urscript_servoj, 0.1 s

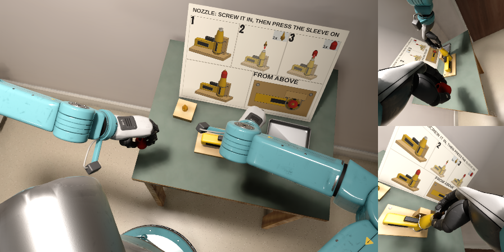R joints 103 41 -108 122 51 -84 106, 485 -172 161, -1 1 -100, 95 -31 -1, 24, tips 15 28 124, 24 67 125, 7 66 125. L joints 90 46 -91 137 56 -63 48, 371 69 180, 0 0 -100, -64 77 0, 19, tips 15 -28 124, 24 -63 125, 7 -63 126. Torso joints 309. Base. Camera 157 -124 975, 34 11 -93, 31 -95 0
servoj([1.8064, 0.7124, -1.8798, 2.1269, 0.8851, -1.4591, 1.8440]) # right
rq_move(191) # right
set_thumb([0.015, 0.028, 0.124]) # right
set_index([0.024, 0.067, 0.125]) # right
set_middle([0.007, 0.066, 0.125]) # right
servoj([1.5754, 0.8038, -1.5812, 2.3943, 0.9827, -1.0970, 0.8306]) # left
rq_move(203) # left
set_thumb([0.015, -0.028, 0.124]) # left
set_index([0.024, -0.063, 0.125]) # left
set_middle([0.007, -0.063, 0.126]) # left
set_torso([0.309])
set_base([0.000, 0.000, 0.0000])

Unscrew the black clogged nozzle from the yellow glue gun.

servoj([1.7747, 0.5214, -1.8389, 1.9606, 1.0709, -1.7667, 2.3021]) # right
set_thumb([0.015, 0.027, 0.124]) # right
servoj([1.5731, 0.8034, -1.5827, 2.3922, 0.9805, -1.0946, 0.8297]) # left
rq_move(243) # left
set_thumb([0.017, -0.048, 0.118]) # left
set_index([0.022, -0.053, 0.122]) # left
set_middle([0.007, -0.055, 0.123]) # left
